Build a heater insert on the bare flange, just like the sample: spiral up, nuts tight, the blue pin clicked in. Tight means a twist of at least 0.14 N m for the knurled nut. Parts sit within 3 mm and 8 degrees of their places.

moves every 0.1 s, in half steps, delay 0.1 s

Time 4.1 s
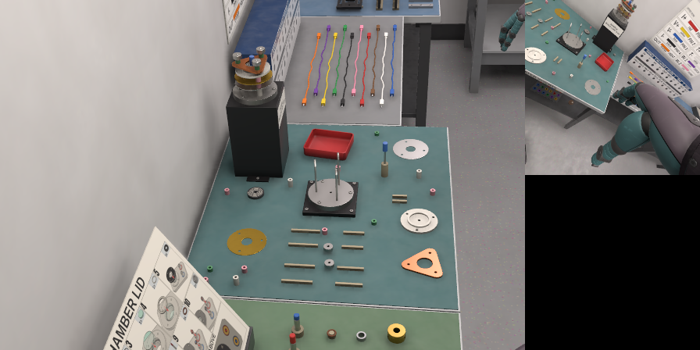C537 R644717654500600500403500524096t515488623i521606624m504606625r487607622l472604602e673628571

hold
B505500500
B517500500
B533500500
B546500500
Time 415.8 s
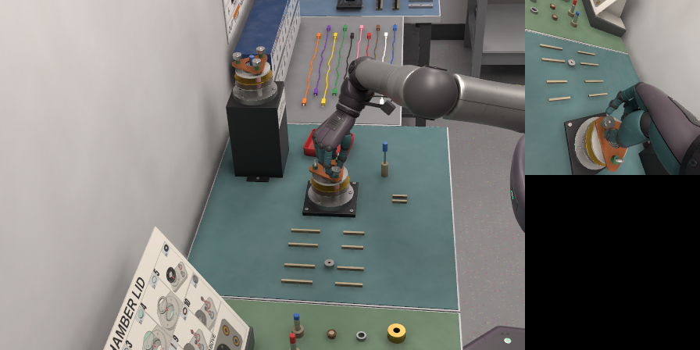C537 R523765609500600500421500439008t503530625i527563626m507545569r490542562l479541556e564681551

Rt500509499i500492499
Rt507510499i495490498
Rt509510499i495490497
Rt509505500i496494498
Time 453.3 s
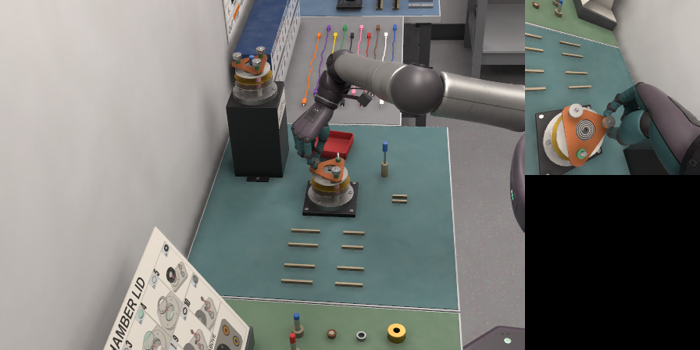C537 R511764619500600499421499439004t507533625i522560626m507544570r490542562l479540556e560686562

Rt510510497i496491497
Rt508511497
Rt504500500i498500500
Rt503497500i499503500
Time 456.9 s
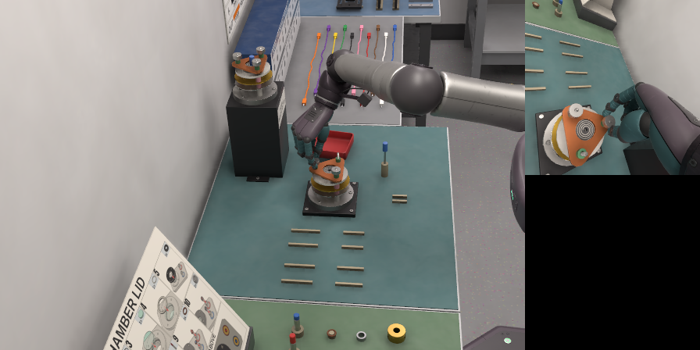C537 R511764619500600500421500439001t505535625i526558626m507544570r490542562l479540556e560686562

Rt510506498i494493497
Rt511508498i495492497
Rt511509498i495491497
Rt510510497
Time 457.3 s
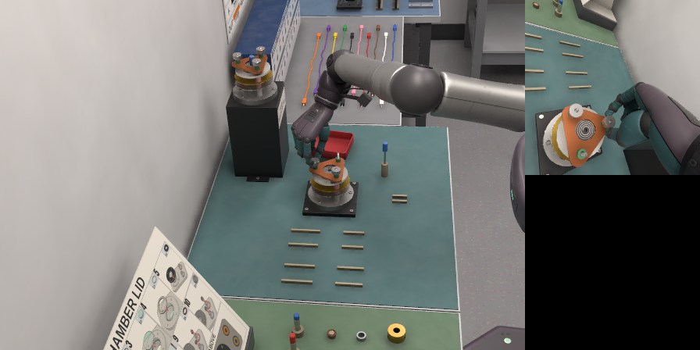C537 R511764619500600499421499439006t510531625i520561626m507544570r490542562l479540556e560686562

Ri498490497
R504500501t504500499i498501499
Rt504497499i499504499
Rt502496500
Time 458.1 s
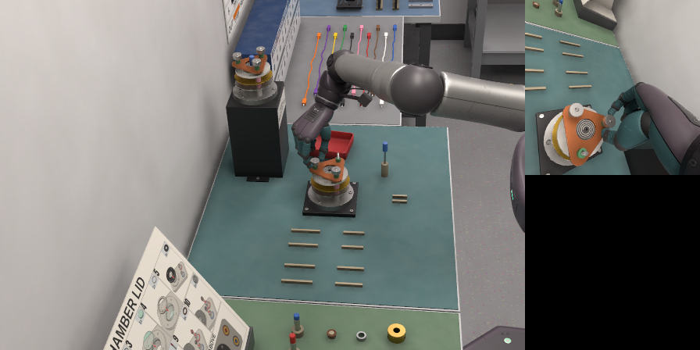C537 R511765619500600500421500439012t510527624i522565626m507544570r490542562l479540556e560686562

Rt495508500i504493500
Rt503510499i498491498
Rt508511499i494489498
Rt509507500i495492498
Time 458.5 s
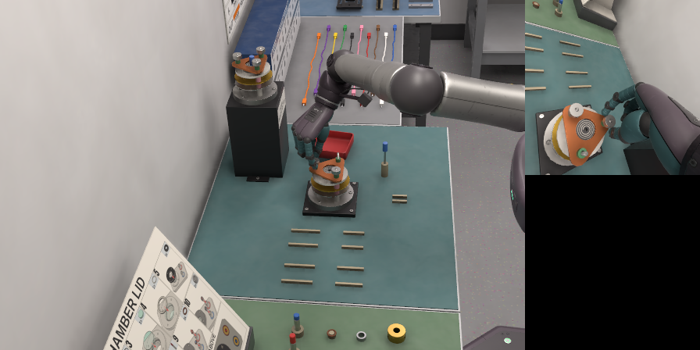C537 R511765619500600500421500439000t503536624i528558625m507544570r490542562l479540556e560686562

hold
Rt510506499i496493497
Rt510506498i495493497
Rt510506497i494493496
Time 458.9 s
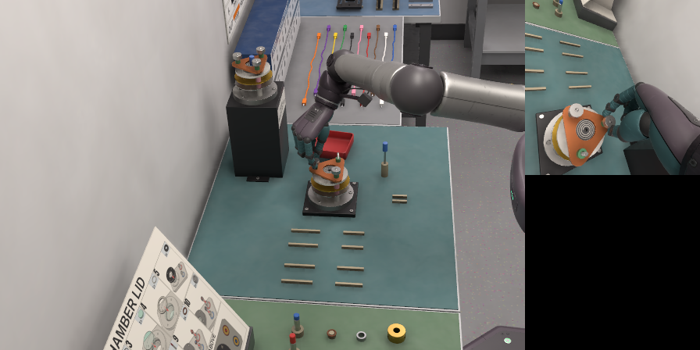C537 R511764619500600500421500439001t505535625i526559626m507544570r490542562l479540556e560686562

Rt511507497i494492496
Rt511508497i495491496
Rt510509497i496491497
hold
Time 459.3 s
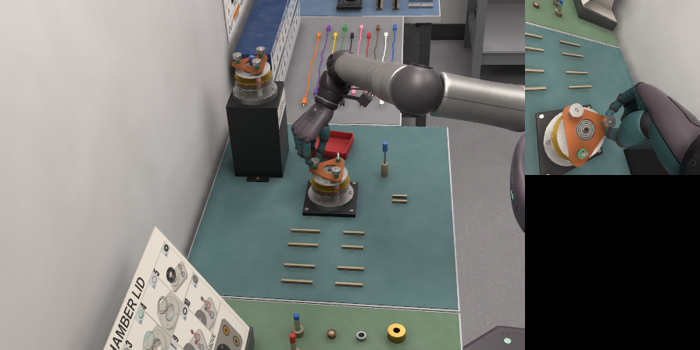C537 R511765619500600499421500439006t512531624i518562626m507544570r490542562l479540556e560686562

Rt504500500i498500500
Rt503497500i499502500
Rt502496500i499504500
Rt498496500i501502500
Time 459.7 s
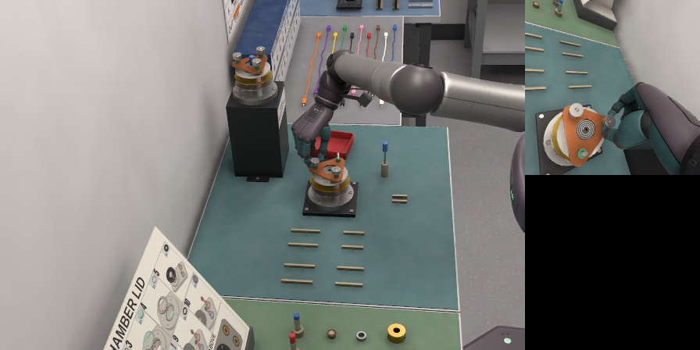C537 R511765619500600500421500439010t517529624i515564626m507544570r490542562l479540556e560686562

Rt492499500i507500500
Rt487503500i512497500
Rt486507500i513494500
Rt492508500i507493499
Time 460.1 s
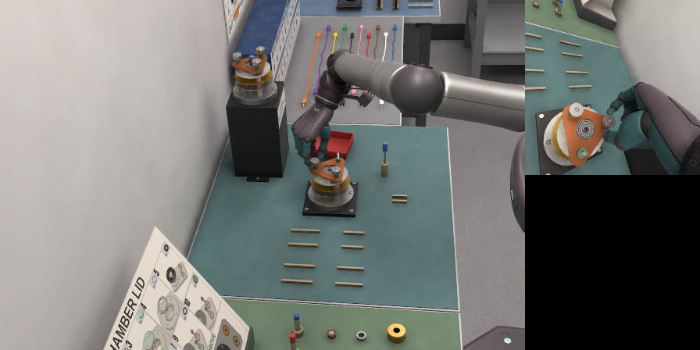C537 R511765619500600500421500439010t507528625i525564626m507544570r490542562l479540556e560686562

Rt500509499i500492498
Rt507510499i495490498
Rt508510499i494490498
Rt508506500i495492498
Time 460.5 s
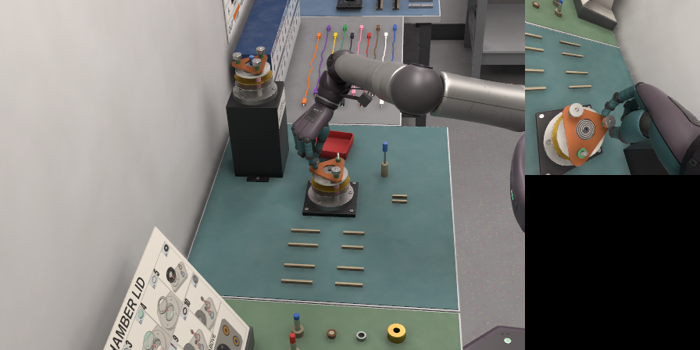C537 R511765619500600500421500439000t503536624i527557626m507544570r490542562l479540556e560686562

Rt509506499i496493497
Ri496493497
Rt510506498i495493497
Rt511506498i494493497
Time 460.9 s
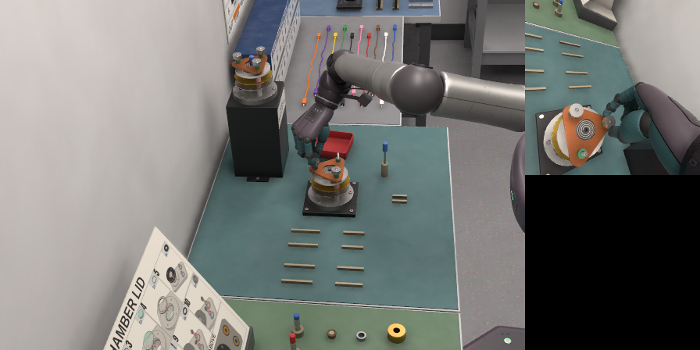C537 R511765619500600499421500439001t505535625i525559626m507544570r490542562l479540556e560686562

Rt511507497i494492496
Rt511509497i495491496
Rt509510497i497490497
hold
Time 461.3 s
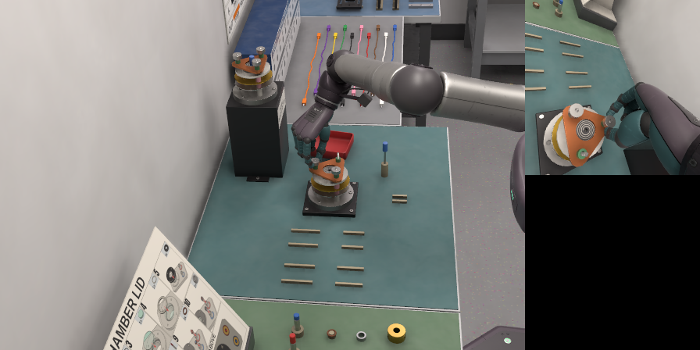C537 R511765619500600499421500439007t513531625i517562626m507544570r490542562l479540556e560686562

Rt503499500i499501500
Rt502496500i499504500
Rt501496500
Rt495497500i505502500
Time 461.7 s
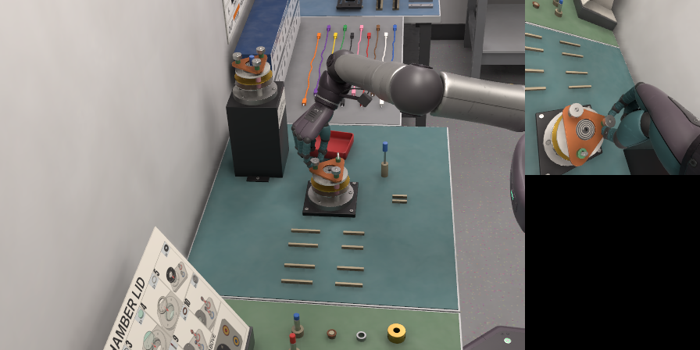C537 R511765619500600500421500439010t516529625i515565626m507544570r490542562l479540556e560686562

Rt489501500i511498500
Rt486505500i514495500
Rt490507499i510493499
Rt497508500i503492499
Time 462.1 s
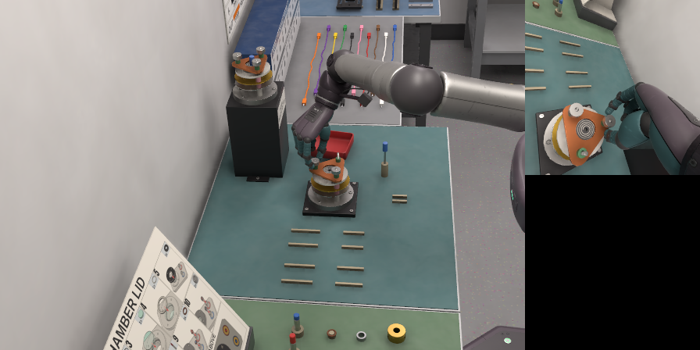C537 R511765619500600500421500439008t504530625i527563626m507544570r490542562l479540556e560686562

Rt504510499i497490498
Rt507511499i494490497
Rt508506500
Rt508506499i495493497
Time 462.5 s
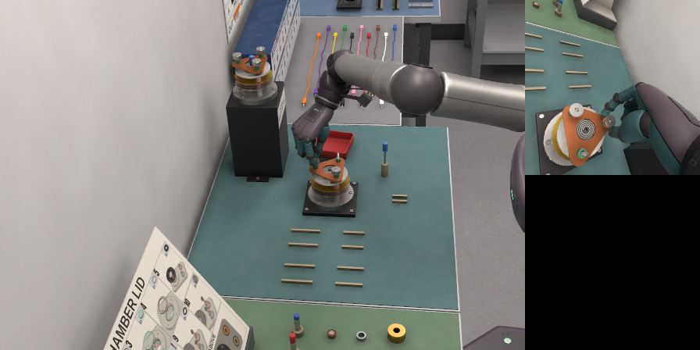C537 R511765619500600500421500439000t504536625i527557625m507544570r490542562l479540556e560686562

Rt509506499
Rt510506498i495493497
Rt510506498i494493497
Rt511507497i494493497
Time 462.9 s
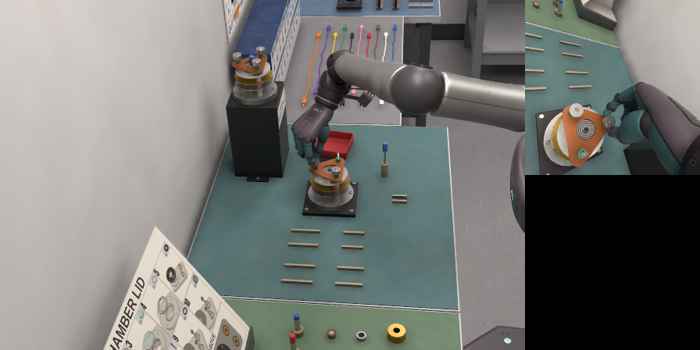C537 R511765619500600500421500439002t506534625i524559626m507544570r490542562l479540556e560686562

Rt511508497i495491497
Rt510510497i496491497
hold
Rt504500500i498500500
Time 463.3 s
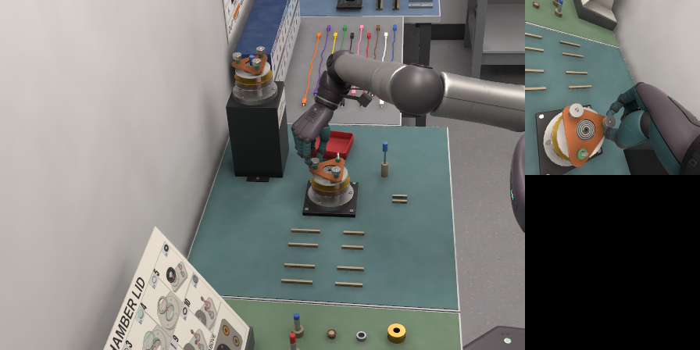C537 R511765619500600499421499439007t514531625i517562626m507544570r490542562l479540556e560686562

Rt503497500i499503500
Rt502496500i499504500
Rt497497499i502502499
R502500501t490499500i508500500
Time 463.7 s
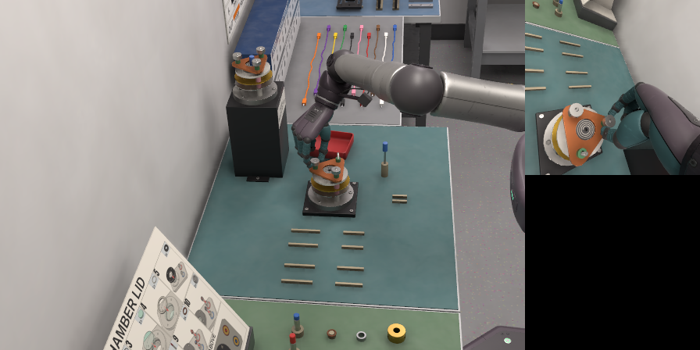C537 R511765619500600500421500439012t517528625i515565626m507544570r490542562l479540556e560686562

Rt486504500i513496500
Rt487506500i512494500
Rt494508500i506493499
Rt502509499i499491498
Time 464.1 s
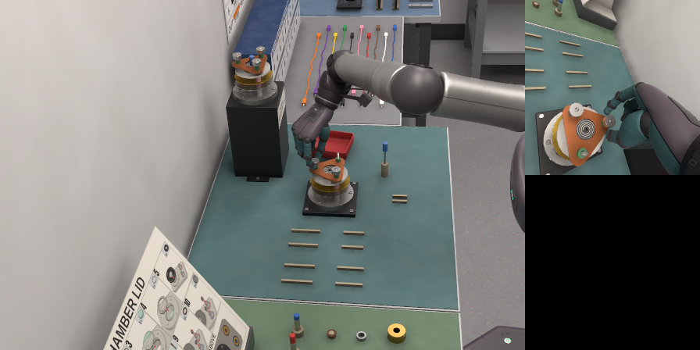C537 R511765619500600500421500439006t502531624i529561626m507544570r490542562l479540556e560686562

Rt507511499i494489498
Rt509507499
Ri495493498
Rt509506499
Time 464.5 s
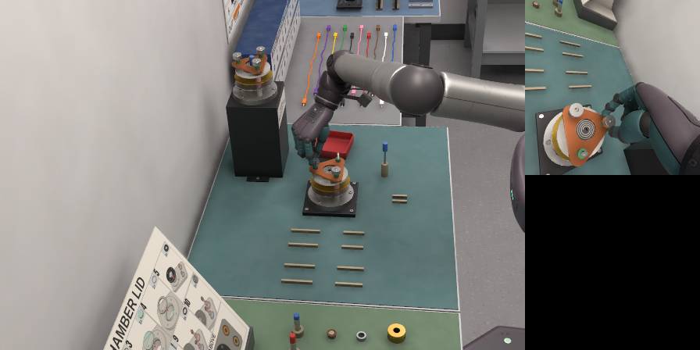C537 R511765619500600499421499439000t504536625i527557626m507544570r490542562l479540556e560686562

Ri495493497
Rt510506498i495493496
Rt511507498i494493497
Rt511508497i494492496
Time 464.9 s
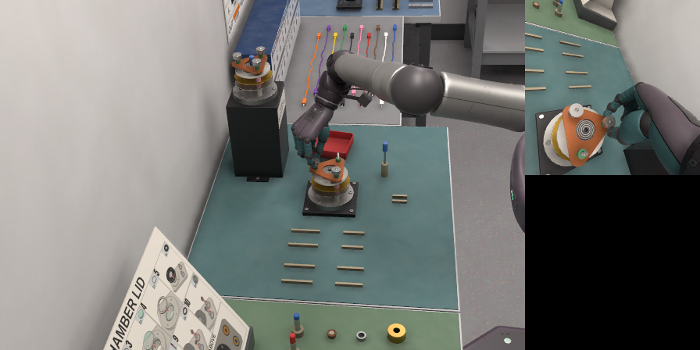C537 R511765619500600499421499439004t507533625i523560626m507544570r490542562l479540556e560686562

Rt511509497i495491497
hold
Rt505500500i498500500
Rt503498500i499502500
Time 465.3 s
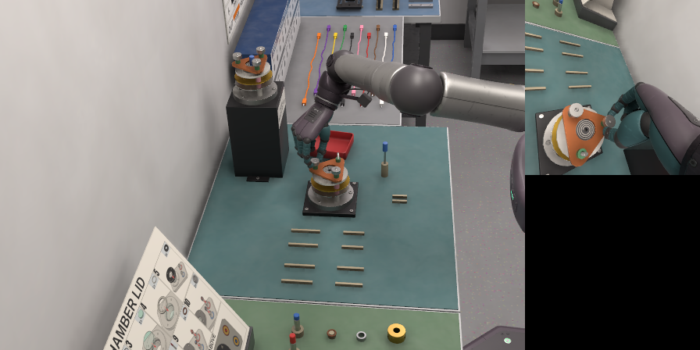C537 R511765619500600500421500439007t514531625i515563626m507544570r490542562l479540556e560686562

Rt503496500i500504500
Rt500497499
Rt493499500i506501500
Rt487502500i511497500
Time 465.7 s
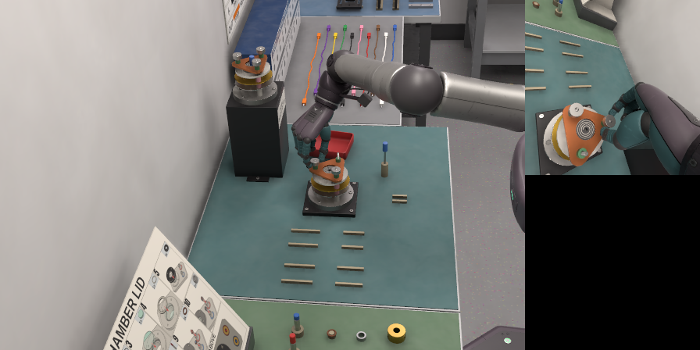C537 R511765619500600500421500439013t516527624i515566626m507544570r490542562l479540556e560686562

Rt485506500i513494499
Rt491507500i509493499
Rt499509500i502492499
Rt506510499i496490498
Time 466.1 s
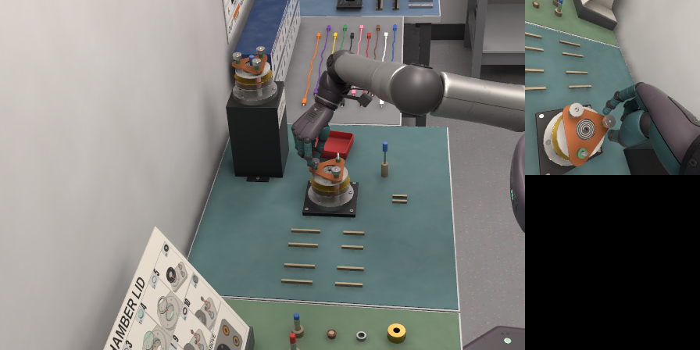C537 R511765619500600500421500439004t501533625i529560625m507544570r490542562l479540556e560686562

Rt508510499i494489498
Rt509506499i495492498
Ri495493497
Rt510506499
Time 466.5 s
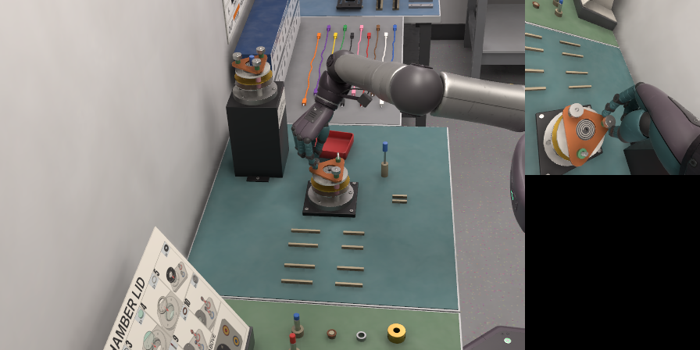C537 R511765619500600499421499439000t503535625i527558626m507544570r490542562l479540556e560686562

Rt510506498i495493496
Rt511507498i495493497
Rt511508498i494492497
Rt510509497i495491497
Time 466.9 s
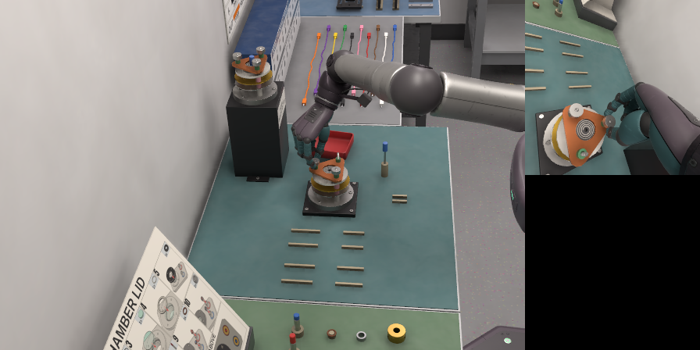C537 R511765619500600500421500439005t509532625i522561626m507544570r490542562l479540556e560686562

Ri496490497
Rt507510497
Rt503499500i499501500
Rt502496500i500504500
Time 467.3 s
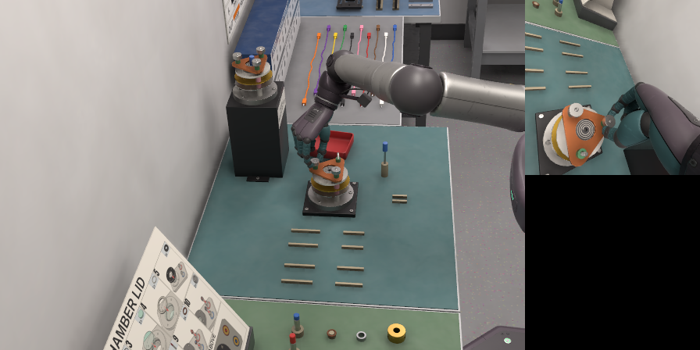C537 R511765619500600500421499439006t516531625i515562626m507544570r490542562l479540556e560686562

Rt501495500i500504500
Rt496497499i503502499
Rt489500500i509499500
Rt486505500i513495500
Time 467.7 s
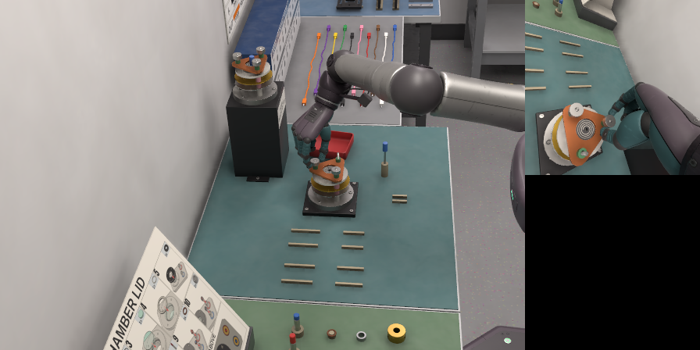C537 R511765619500600500421500439013t515527624i517566625m507544570r490542562l479540556e560686562

Rt487507500i511494500
Rt495508499i504493499
Rt503509499i498491498
Rt508510499i494489498
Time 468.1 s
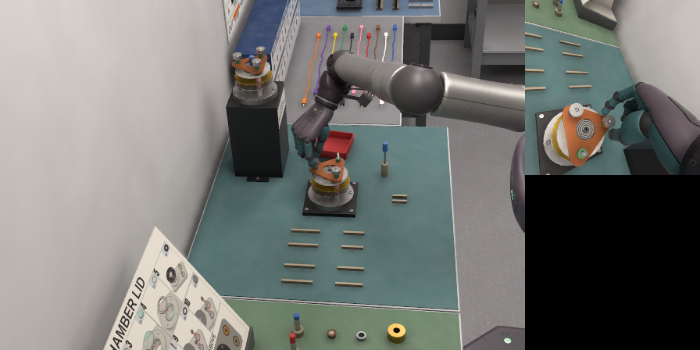C537 R511765619500600500421500439002t501534624i529559625m507544570r490542562l479540556e560686562

Rt509506500i495492498
hold
Rt509505499i496494497
Rt509506498i495494497
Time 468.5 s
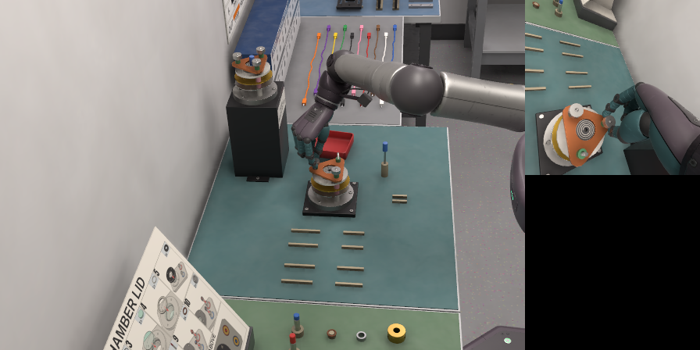C537 R511765619500600500421499439000t505535625i526557626m507544570r490542562l479540556e560686562

Rt510506498i495494497
Rt510507498i494493497
Rt510508498i495492497
Rt510509497i496491497
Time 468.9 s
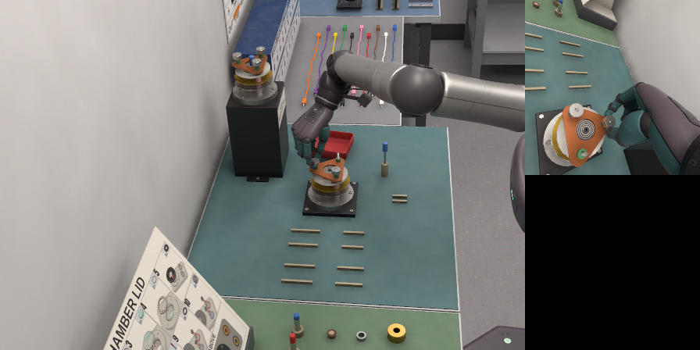C537 R511765619500600499421500439005t510532625i520561626m507544570r490542562l479540556e560686562

hold
Rt504500500i498500500
Rt503497500i499503500
Rt503496500i499504500
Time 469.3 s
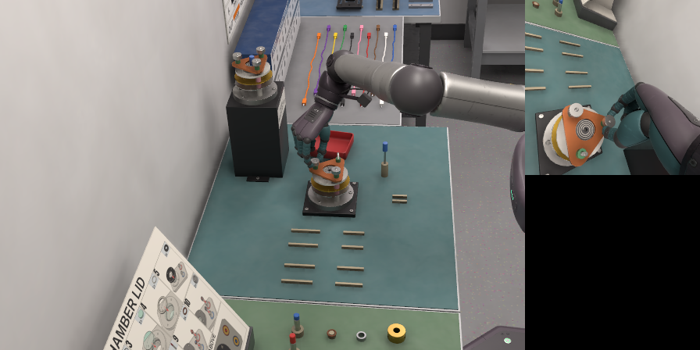C537 R511765619500600500421500439008t515530625i516563626m507544570r490542562l479540556e560686562

Rt499496499i501503499
Rt492499500i507501500
Rt486503500i512497500
Rt486506500i513494500
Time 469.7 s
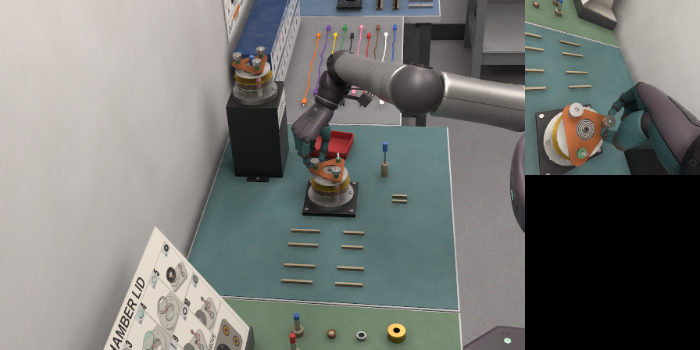C537 R511765619500600500421500439013t512527625i520566626m507544570r490542562l479540556e560686562

Rt492508499i507493499
Rt500509500i500492499
Rt507510499i495490498
Rt508510499i494490498
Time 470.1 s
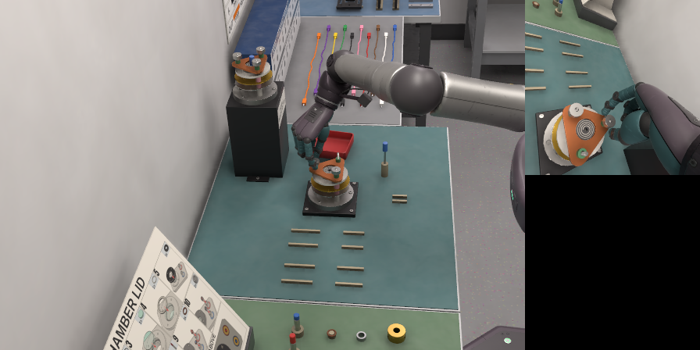C537 R511765619500600500421500439000t502536624i528558625m507544570r490542562l479540556e560686562

Rt508506499i495493498
Rt509505499
Ri496493497
Rt510506498i495493496
